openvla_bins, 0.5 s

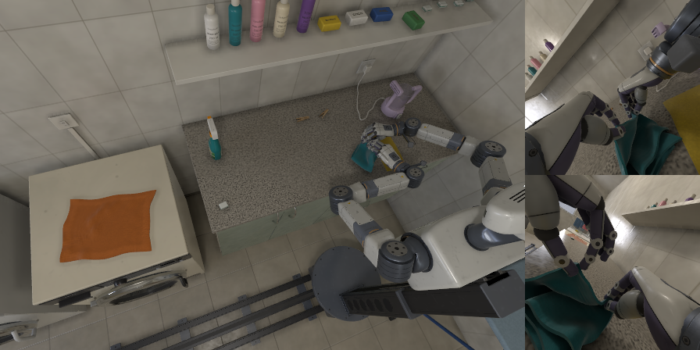R 516 -171 1395, -64 41 65, -77 -32 -55, 0, tips 15 39 125, 22 52 126, 4 52 126, -12 47 122, -28 49 109. L 538 -110 1318, -36 -10 93, 36 90 24, 22, tips 25 -35 126, 21 -51 123, 4 -93 126, -12 -94 122, -28 -95 107. Base. Camera 1196, 10 -42 -90

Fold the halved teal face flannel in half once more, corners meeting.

133 134 135 128 128 128 0 128 128 128 128 128 128 128 128 128 128 128 128 128 128 128 117 127 127 128 128 128 19 128 128 128 128 128 128 128 128 128 128 128 128 128 128 128 128 128 128
